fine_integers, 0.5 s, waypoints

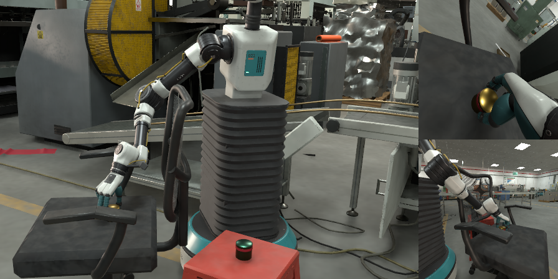R 289 -606 497, -1 0 -100, 71 -70 -1, 46, tips 15 14 124, 24 76 125, 6 75 125, -10 40 59, -21 39 53. Camera 1766 -645 1165, -93 25 -26, 26 97 3
28938,-60599,49740,-28975,-12066,98,4626,1495,1403,12444,2394,7578,12531,623,7479,12526,-952,3988,5896,-2099,3917,5332

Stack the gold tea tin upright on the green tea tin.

29240,-60587,52952,-29001,-12080,-59,3133,1607,3253,12140,2270,6583,12437,614,6674,12306,-1047,4159,5660,-2061,4009,5226
